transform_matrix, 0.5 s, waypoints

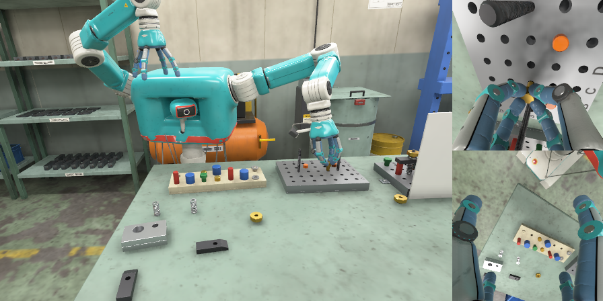R 352 39 322, 0 0 -100, 0 100 0, 126, tips 0 -73 123, 72 0 123, 0 72 123, -72 0 123. L 361 573 57, 17 21 -96, -51 -82 -27, 11, tips 0 11 123, 11 0 123, 0 -13 122, -14 0 123. Base. Camera 1156 452 395, -91 -22 -36, -22 97 -4
right matrix: -1.000 0.000 -0.002 0.352 0.000 1.000 0.000 0.039 0.002 0.000 -1.000 0.322; gripper: 0.126; thumb: 0.000 -0.073 0.123; index: 0.072 0.000 0.123; middle: 0.000 0.072 0.123; ring: -0.072 0.000 0.123
left matrix: 0.845 -0.507 0.169 0.361 -0.533 -0.820 0.209 0.573 0.033 -0.267 -0.963 0.057; gripper: 0.011; thumb: 0.000 0.011 0.123; index: 0.011 0.000 0.123; middle: 0.000 -0.013 0.122; ring: -0.014 0.000 0.123
base: 0.000 0.000 0.000

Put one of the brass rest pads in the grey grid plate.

right matrix: -1.000 0.000 -0.001 0.352 0.000 1.000 0.000 0.039 0.001 0.000 -1.000 0.322
left matrix: 0.845 -0.507 0.170 0.362 -0.534 -0.820 0.208 0.572 0.034 -0.267 -0.963 0.054; gripper: 0.000; thumb: -0.001 -0.001 0.117; index: -0.007 -0.003 0.111; middle: -0.005 0.009 0.108; ring: 0.010 -0.003 0.107
